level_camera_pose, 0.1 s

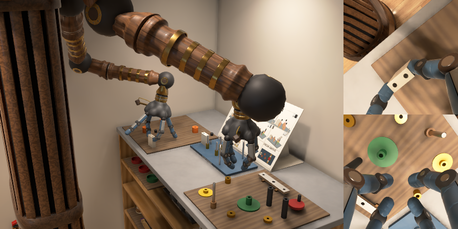R 241 665 1221, 0 100 0, -45 0 89, 40, tips 0 -30 179, 30 0 179, 0 30 179, -30 0 179. L -102 765 1676, -25 96 -15, -53 0 85, 38, tips 0 30 178, 139 0 164, 0 -28 178, -137 0 166. Base. Camera 826, 0 36 93, 100 1 0
R560666555500600500455500589040t500500500i500500500m500500500r500500500 L475691669475596485447500585038t500500500i500500500m500500500r500500500 B500500500

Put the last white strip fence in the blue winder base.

R560666555500600500455500589039 L475689669475596485447500585023t500479489i493500505m500530482r504500503
